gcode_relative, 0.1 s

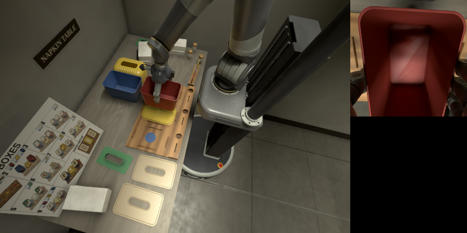R 372 42 155, 0 1 -100, 1 -100 -1, 118, tips 0 -72 176, 30 70 178, 0 69 178, -30 69 178. Base. Camera 204 553 836, 7 -48 -88, -96 -26 7

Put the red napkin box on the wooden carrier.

G91 G1 X-0.9 Y-19.6 Z-0.2 A0.0 B0.0 C0.0 S103.1
